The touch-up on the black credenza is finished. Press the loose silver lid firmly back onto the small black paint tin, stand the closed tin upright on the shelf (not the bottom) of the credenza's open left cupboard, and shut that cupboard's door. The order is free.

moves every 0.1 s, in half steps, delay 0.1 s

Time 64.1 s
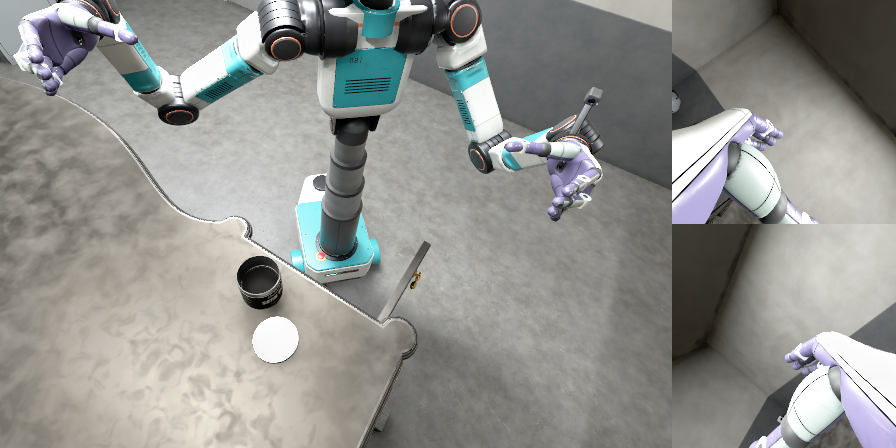C556 R427566360579493439438491422093t515490622i521603619m504605623r487605619l472601598e406647441 L579585340406480473469519593093t515510622i521397619m504395623r487394619l472398598e616662429

hold
Lm500501500
Li498500500m500515501r500508502l500502501
Li496500500m500539494r500536501l501519507
Li495500499m501558477r501558485l504543503
Lm502553465r503562465l509561482
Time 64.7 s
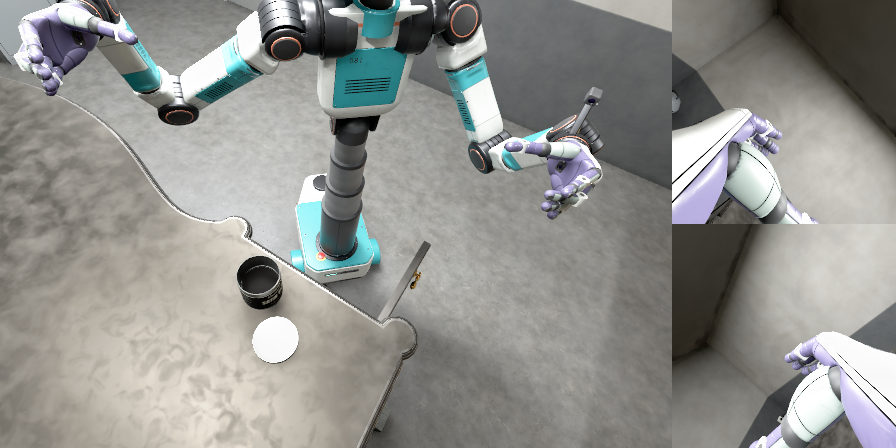C556 R427566360579493439438491422093t515490622i521603619m504605623r487605619l472601598e406647441 L579585340406480473469519593087t515510622i519397619m504420622r487415622l472408603e616662429

Lm502532470r504541461l509550468
Li499500500r503518470l507528470
Lm501503493r501505486l503509483
Lm500501497l502502494
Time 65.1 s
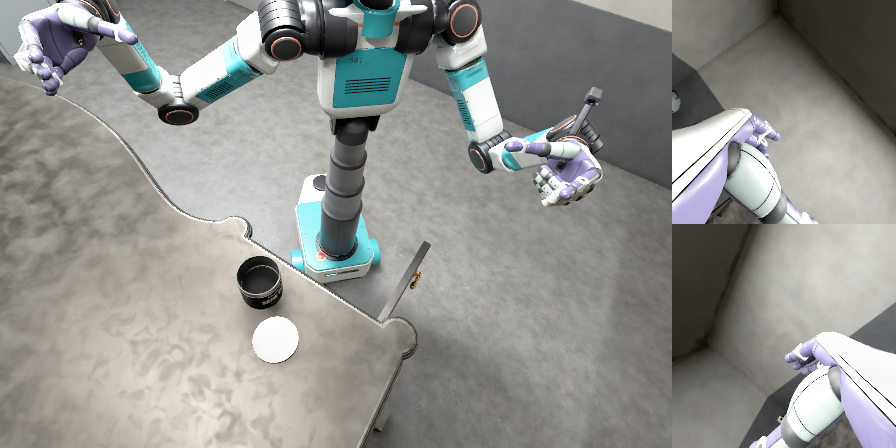C556 R427566360579493439438491422093t515490622i521603619m504605623r487605619l472601598e406647441 L579585340406480473469519593065t515510622i516397619m506463589r491468582l481466575e616662430

L492504495500502496500t500498500i500501500r500501497l501501497
L479510488501506490500t500490502i500509503m500501498r500501497l501500497
L464518479501508482500t500498500i500501500m500501500r500500499l501500499
L456524473500510478500t500494501i500505501m500500499r500500499l501500499
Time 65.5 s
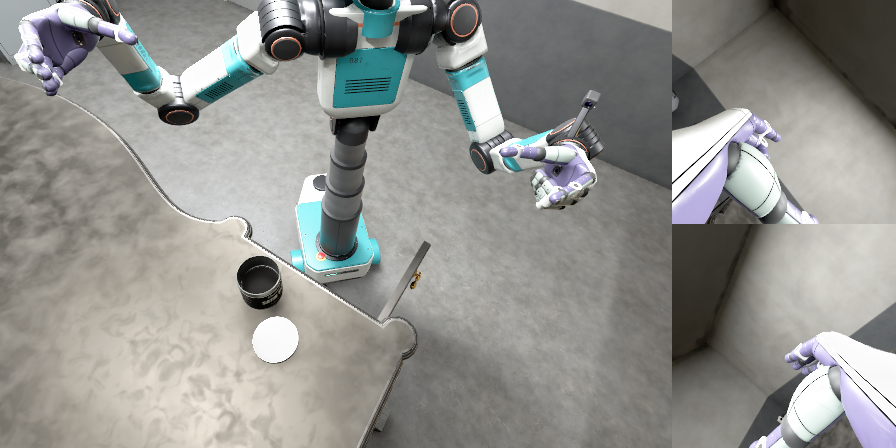C556 R427566360579493439438491422093t515490622i521603619m504605623r487605619l472601598e406647442 L576586338404486475473520594058t515505623i516401620m506464586r491469578l481468571e616661428

R500498502 L446528470500514474500t500503499i500497499m500500501l501500500
L439532469502514470500l501500500
L437532467502514470500
L437530467502516470500e486470451
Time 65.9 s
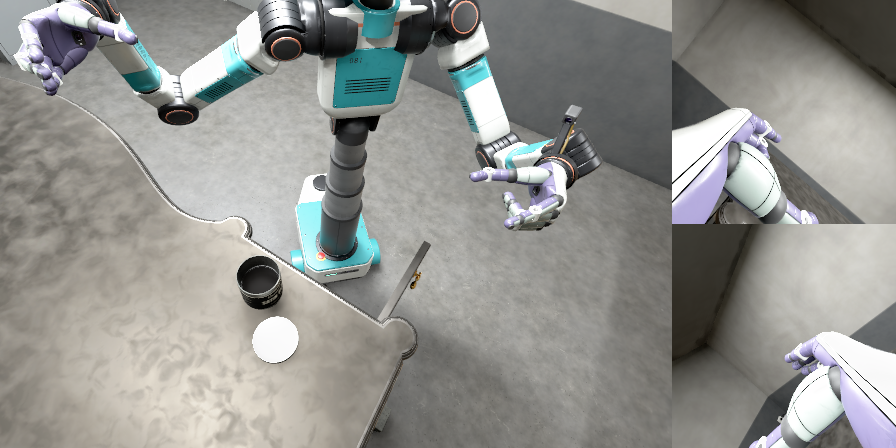C556 R427566361579493439438491422093t515490622i521603619m504605623r487605619l472601598e406647442 L563594332401506485487523596060t515506622i516400619m506464587r491469578l482468570e617656421

L433530465502516468500
L431530461502514468500
L433530461502514468500
L433532463502514468500
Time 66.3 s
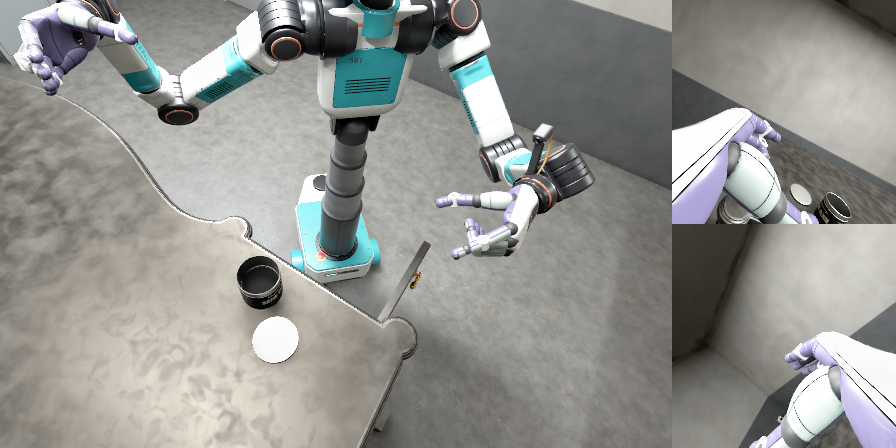C556 R427566361579493439438491422093t515490622i521603619m504605623r487605619l472601598e406647442 L548602324405530498505523597061t515507622i516399619m506464587r491469578l482468570e613649410

L431530465502514470500
L431528465500516470500
L429528465500516468500
L429530465502514468500e460442451
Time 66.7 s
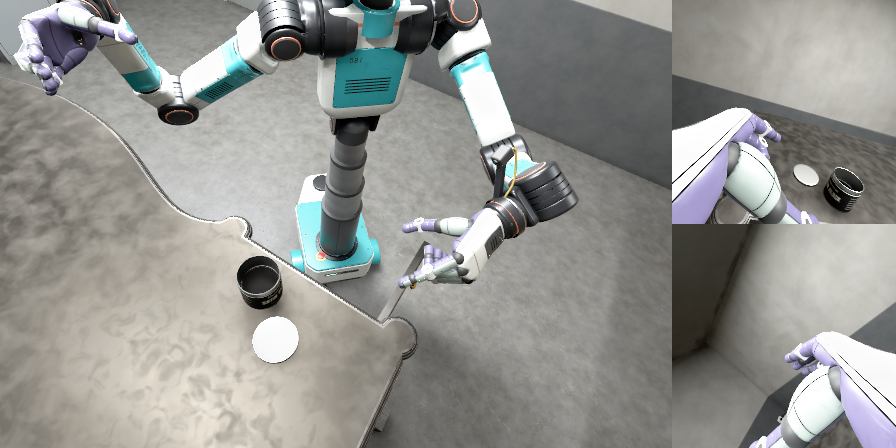C556 R427566361579493439438491422093t515490622i521603619m504605623r487605619l472601598e406647442 L532610316415551510522519596061t515507622i516399619m506464587r491469578l482468570e606639398

L429534465502514468500e466430452
L431536465500514468500e460426455
L429536463500514470500
L425538464500514470500
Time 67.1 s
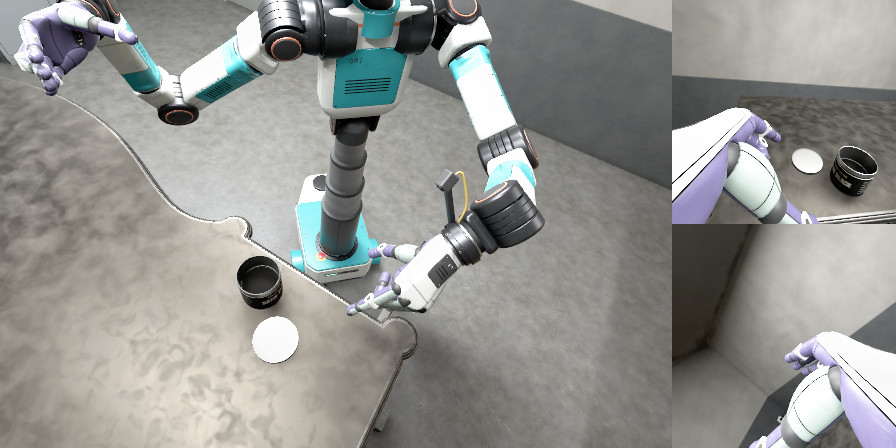C556 R427566361579493439438491422093t515490622i521603619m504605623r487605619l472601598e406647441 L517618308432570520537511592061t515507622i516399619m506464587r491469578l482468570e597624387

L421544464500512472500e405436465
L419548462500510476500e398428476
L429546465501506484500e397434486
L458530477499502492500e429460495
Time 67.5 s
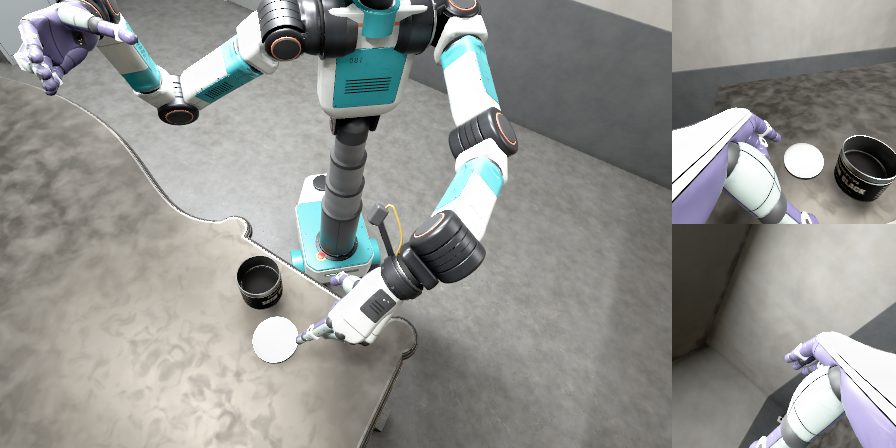C556 R427566360579493439438491422093t515490622i521603619m504605623r487605619l472601598e406647442 L500629300449582527548501588061t515507622i516399619m506464587r491469578l482468570e576609380

hold
hold
hold
L498500500
